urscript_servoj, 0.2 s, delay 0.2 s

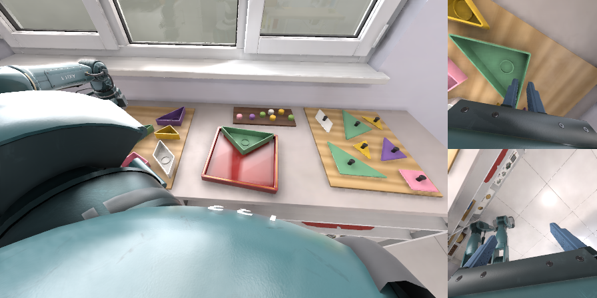R joints 47 91 -17 125 -71 114 -142, 287 -385 310, 0 0 -100, 0 -100 0, 110. L joints 85 104 -104 74 -83 72 -71, 223 703 80, 0 0 -100, 63 78 0, 19. Torso joints 342. Base. Head 40 50. Camera 88 50 525, 49 41 -77, 64 -77 0
servoj([0.8269, 1.5951, -0.3046, 2.1821, -1.2375, 1.9811, -2.4736]) # right
rq_move(0) # right
servoj([1.4810, 1.8232, -1.8125, 1.2847, -1.4544, 1.2630, -1.2367]) # left
rq_move(210) # left
set_torso([0.342])
set_base([0.000, 0.000, 0.0000])
set_head([0.6972, 0.8724])

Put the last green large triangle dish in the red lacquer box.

servoj([0.8271, 1.5940, -0.3039, 2.1817, -1.2377, 1.9827, -2.4733]) # right
servoj([1.4761, 1.8079, -1.8357, 1.2373, -1.4271, 1.2430, -1.2720]) # left
set_base([0.000, 0.000, 0.0002])
